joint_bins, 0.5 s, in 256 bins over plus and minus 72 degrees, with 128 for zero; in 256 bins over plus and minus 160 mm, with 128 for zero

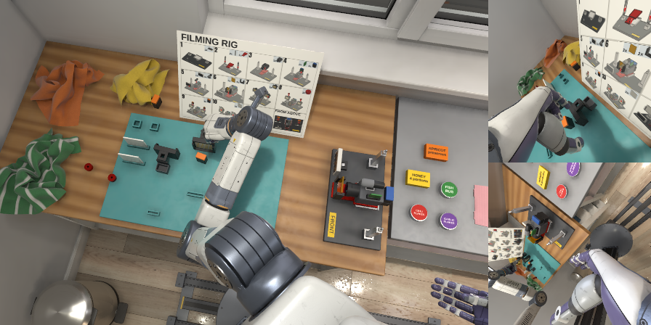R joints 39 64 -60 111 -58 65 -100, 365 -130 278, -47 88 4, 19 15 -97, 96, tips 15 -12 123, 21 106 124, 4 106 125, -13 107 122, -28 104 102. L joints -12 16 31 115 -18 -110 80, 271 545 129, 0 -1 -100, 42 -91 0, 40, tips 15 -9 124, 14 -85 126, 7 -44 74, -10 -40 66, -21 -39 59. Torso joints 904. Base. Camera 38 188 1139, 21 23 -95, 74 -68 0

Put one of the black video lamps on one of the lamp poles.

128 128 128 128 128 128 128 255 128 128 128 128 128 128 128 128 128 128 128 128 128 128 128 131 129 139 111 127 135 134 107 128 128 128 128 128 128 128 128 128 128 128 128 128 128 128 128 128 128 128
